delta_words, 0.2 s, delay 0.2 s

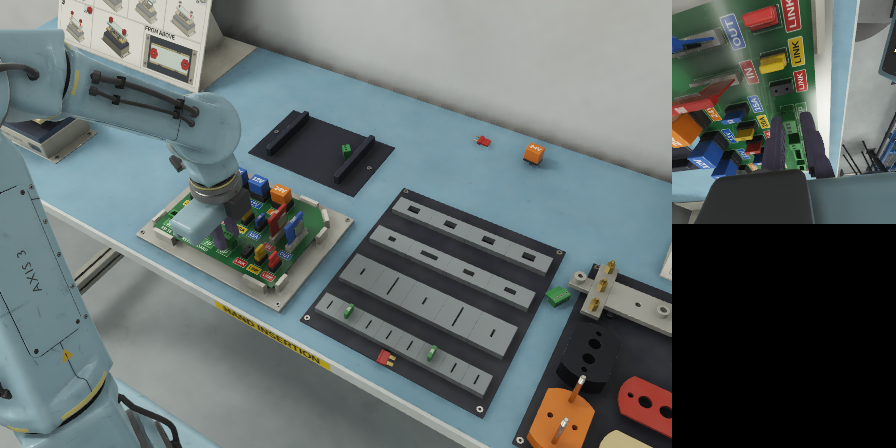R -187 660 587, 1 100 0, -54 0 -84, 17. Camera 703, -3 74 67, 100 5 0

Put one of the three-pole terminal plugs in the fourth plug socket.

R up 6 away 1 tipaway 0 open 1
